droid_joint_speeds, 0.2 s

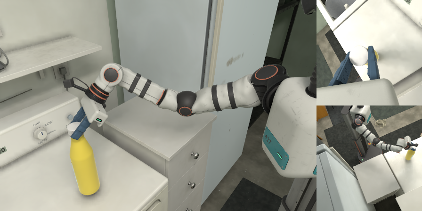R joints 59 19 59 -146 80 -29, 672 -200 1203, 64 26 -72, 37 -93 -1, 44. Torso joints 916. Camera 449 428 1667, -6 -84 -54, -100 8 -1

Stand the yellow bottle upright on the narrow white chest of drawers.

[0.01, 0.35, 0.50, 0.16, 0.41, 0.31, 0.64, 0.000]
